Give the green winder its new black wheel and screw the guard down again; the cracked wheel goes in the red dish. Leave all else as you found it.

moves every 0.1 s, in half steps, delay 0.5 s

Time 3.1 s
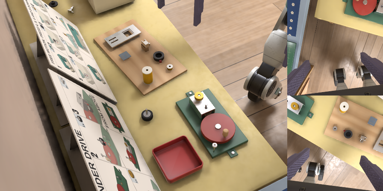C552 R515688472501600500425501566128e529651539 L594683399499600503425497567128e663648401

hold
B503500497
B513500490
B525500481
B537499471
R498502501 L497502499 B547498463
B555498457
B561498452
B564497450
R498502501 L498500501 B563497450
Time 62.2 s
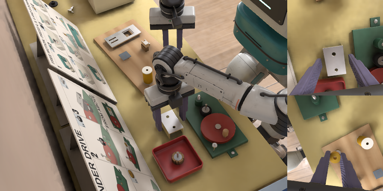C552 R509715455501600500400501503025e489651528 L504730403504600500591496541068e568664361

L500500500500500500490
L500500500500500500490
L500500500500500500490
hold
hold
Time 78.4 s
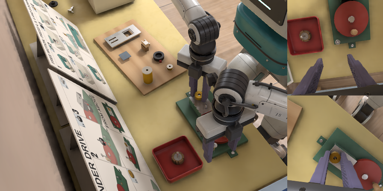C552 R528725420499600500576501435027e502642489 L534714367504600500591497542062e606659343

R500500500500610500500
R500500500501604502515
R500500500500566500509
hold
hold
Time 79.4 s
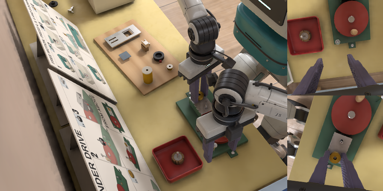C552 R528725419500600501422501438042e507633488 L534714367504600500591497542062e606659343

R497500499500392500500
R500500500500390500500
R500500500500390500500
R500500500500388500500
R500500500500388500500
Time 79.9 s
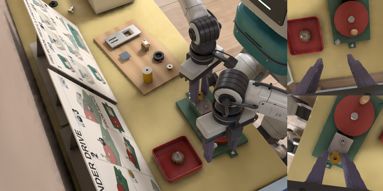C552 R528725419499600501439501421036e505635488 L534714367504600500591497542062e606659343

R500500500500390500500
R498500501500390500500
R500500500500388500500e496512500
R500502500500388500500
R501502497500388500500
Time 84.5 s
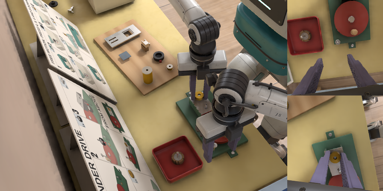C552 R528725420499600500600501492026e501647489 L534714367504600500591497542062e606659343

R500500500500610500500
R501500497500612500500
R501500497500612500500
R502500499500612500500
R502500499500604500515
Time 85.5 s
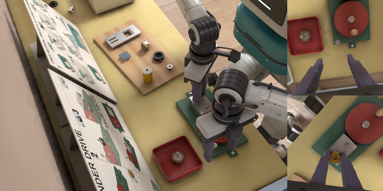C552 R528725419500600501435501424026e506634488 L534714367504600500591497542062e606659343

hold
R500500500500498500505
hold
hold
hold
hold
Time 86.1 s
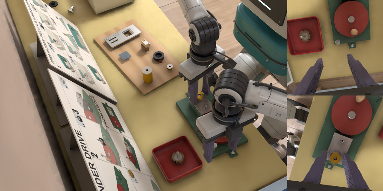C552 R528725419500600501422501438041e506634487 L534714367504600500591497542062e606659343

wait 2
R497500499500454500500
R497500499500408500500
R500500500500390500500
R501500502500390500500e490516504
R501500502500388500500
R500500500500388500500
R499502498500390500500
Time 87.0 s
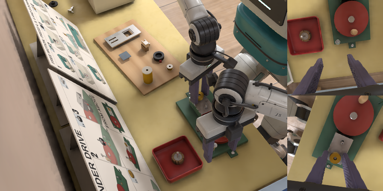C552 R528725419500600501439501421036e505636488 L534714367504600500591497542062e606659343

R499502498500390500500
R500500500500388500500
R500498500500388500500
R500500500500388500500
R500500500500388500500
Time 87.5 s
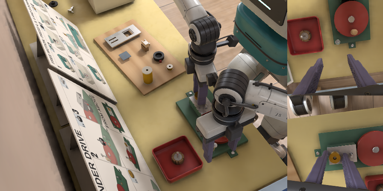C552 R528725419499600501537501407036e502642488 L534714367504600500591497542062e606659343

R500502500500390500500
R500500500500390500500
R501500502502388499500
R500500500500388500500
R500500500500390500500e498506501
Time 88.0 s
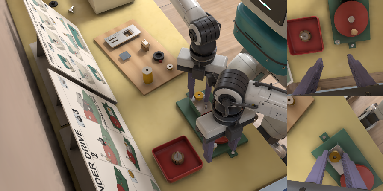C552 R528725420499600499599501486036e500647489 L534714367504600500591497542062e606659343

R500500500500390500500
R500500500500388500500
R500500500500388500500
R500500500500388500500
R500502500500390500500
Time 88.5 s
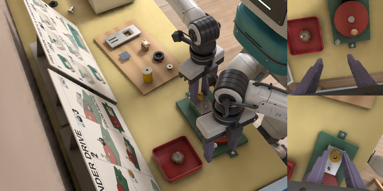C552 R528725420500600499569501572036e500650489 L534714367504600500591497542062e606659343

R500500500500390500500
R501500502501396502500
R501500502501434502500
hold
hold
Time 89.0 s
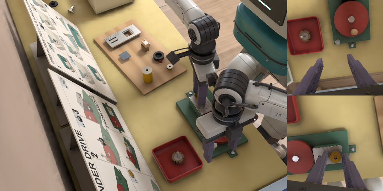C552 R527725420501600499462501593036e499654489 L534714367504600500591497542062e606659343

R500500500500500500464
hold
hold
hold
hold
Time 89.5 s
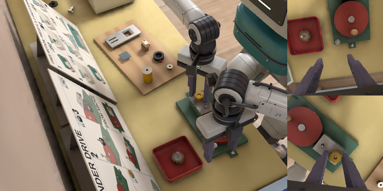C552 R527725419501600500416500555036e499655489 L534714367504600500591497542062e606659343

hold
R502500499500508500500
R501500497500546500500
R501500497499588498500
R501500497499608498500e501486502
R502502499500612500500
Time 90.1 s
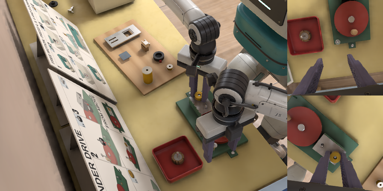C552 R527725420501600500416500555026e499655489 L534714367504600500591497542062e606659343

R502502499500612500500
R502502499500612500500
R502502499500612500500
R502502499500610500500
R502502499500610500500
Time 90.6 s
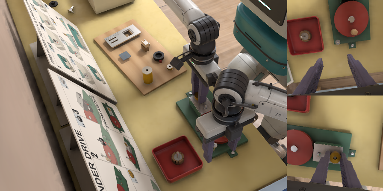C552 R527725420501600500477500597025e499653489 L534714367504600500591497542062e606659343

R501502497500612500500
R501502497500612500500
R501502497500612500500e506480498
R501502497500612500500
R501502497500612500500
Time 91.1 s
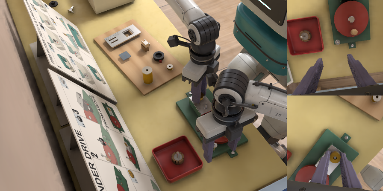C552 R527726420500600499573501569025e500650489 L534714367504600500591497542062e606659343

R501502497500610500500
R501502497500610500500
R501502497500612500500
R501502497500612500500
R501502497500612500500
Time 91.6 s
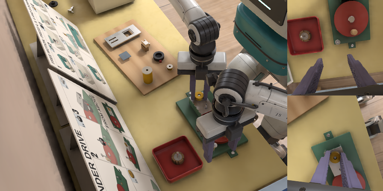C552 R528726420499600500596501471025e501646489 L534714367504600500591497542062e606659343

R501502497500612500500
R501502497500612500500
R501502497500610500500
R501502497500610500500e516470495
R501500497500604500515
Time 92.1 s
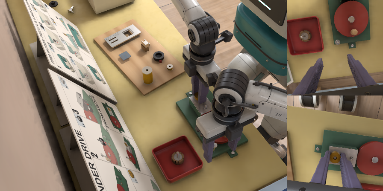C552 R528726419500600501523501403025e502641489 L534714367504600500591497542062e606659343

R501500497500566500511
R501500497500524500500
R500500500
hold
hold
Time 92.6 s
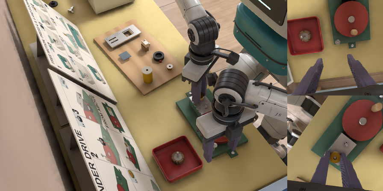C552 R528726419500600501429501430025e506634488 L534714367504600500591497542062e606659343

R498500501501492502500
R498500501500454500500
R500502500500412500500
R500502500500392500500
R500500500500388500500
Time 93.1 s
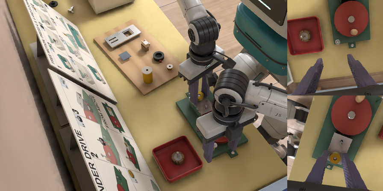C552 R528726419500600501422501438036e506634488 L534714367504600500591497542062e606659343

R500498500500388500500
R500500500500388500500
R500500500500390500500
R500500500500390500500
R500500500500388500500
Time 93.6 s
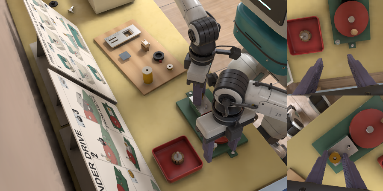C552 R528726419499600501486501401036e504639488 L534714367504600500591497542062e606659343

R500502500500388500500
R500502500500390500500
R500500500500390500500
R500500500500388500500
R500500500500388500500
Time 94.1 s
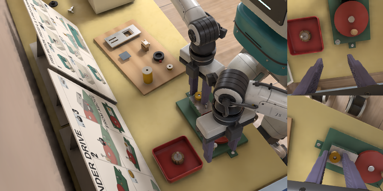C552 R528726420499600500579501439036e501644488 L534714367504600500591497542062e606659343

R500500500500388500500
R500500500500390500500
R500502500500390500500e498506501
R500500500500388500500
R500498500500388500500
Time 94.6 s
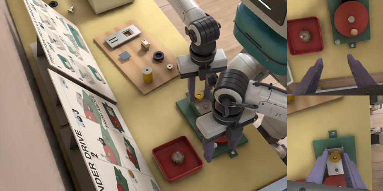C552 R528726420499600499593501538036e500649489 L534714367504600500591497542062e606659343

R500500500500388500500
R500502500500388500500
R501502502502390499500
R500500500500390500500
R499498498500396500500
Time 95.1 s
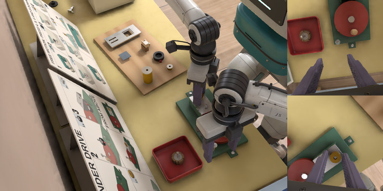C552 R527726420500600499524501597036e499651489 L534714367504600500591497542062e606659343

R500500500501434502500
R500500500
hold
R500500500500500500464
R500500500
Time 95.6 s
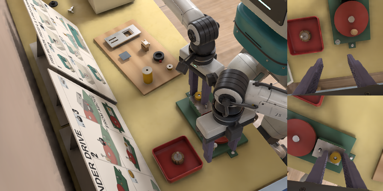C552 R527726419501600500423501563036e499655489 L534714367504600500591497542062e606659343

hold
hold
hold
hold
R500500500500546500500
R500500500500590500500
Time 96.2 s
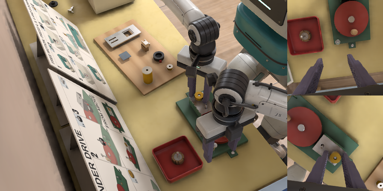C552 R527726419501600500416500555027e499655489 L534714367504600500591497542062e606659343

R500500500500604500500
R500500500500606500500e501486502
R500498500500606500500
R500498500500606500500
R500498500500606500500
R500498500500606500500
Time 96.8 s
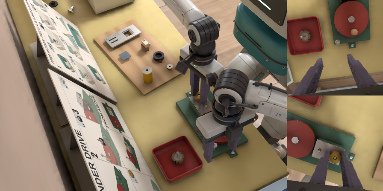C552 R527726420501600500455500589027e499654489 L534714367504600500591497542062e606659343

R500498500500606500500
R502498499500606500500
R502498499500606500500
R502498499500606500500e506478498
R500498500500606500500
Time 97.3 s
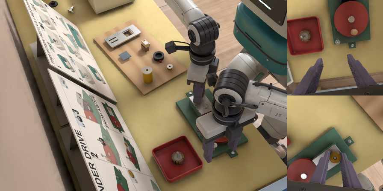C552 R527726420501600499542500591027e499652489 L534714367504600500591497542062e606659343

R500498500500608500500
R500498500500608500500
R502498499500606500500
R501498497500606500500
R501498497500606500500
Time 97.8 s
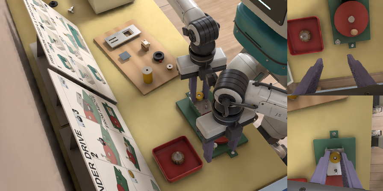C552 R528726420500600499600500504027e500647489 L534714367504600500591497542062e606659343

R501500497500606500500
R502500499500606500500
R502500499500606500500
R502500499500606500500
R500500500500606500500
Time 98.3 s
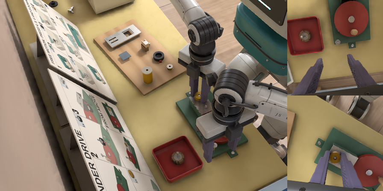C552 R528726420499600500565500424027e501644489 L534714367504600500591497542062e606659343

R500500500500600500500e514474496
R500500500500562500500
R499498498500522500500
hold
R500498500500502500500
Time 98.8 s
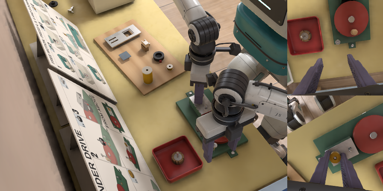C552 R528726419499600500471500404027e503639488 L534714367504600500591497542062e606659343

hold
hold
hold
hold
hold
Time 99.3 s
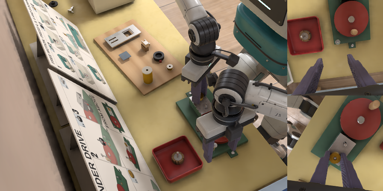C552 R528726419500600501438500421026e505636488 L534714367504600500591497542062e606659343

hold
hold
R497498499500500500515
R497498499500500500512
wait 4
R501494502
R501482502
R507462503500500500540
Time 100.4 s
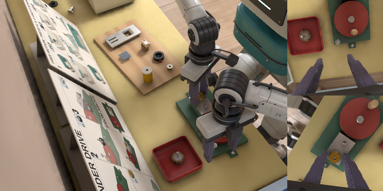C552 R528726419500600501438500422038e505636488 L534714367504600500591497542062e606659343

R513442506500500500540
R529430515500500500540
R546428523500500500540
R556432528502500499540
R555436527502500499539
